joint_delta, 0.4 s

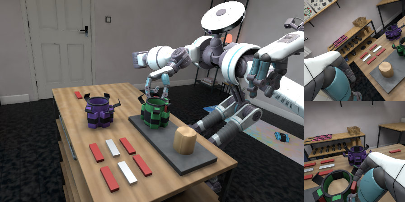R joints 116 10 -78 117 36 -97 126, 646 267 122, 18 54 -82, 95 -32 0, 22, tips 21 28 153, 23 88 155, 8 54 93. L joints 28 76 59 105 84 -105 4, 498 671 304, 0 0 -100, -100 0 0, 19, tips 22 -31 153, 22 -86 155, 8 -54 93. Torso joints 280. Camera 980 1054 463, -34 -86 -39, -94 33 10

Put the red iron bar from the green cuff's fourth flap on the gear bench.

R499502500503500499501489t500506500i501490500m500500500 L500500500500500500500501t500500500i500500500m500500500
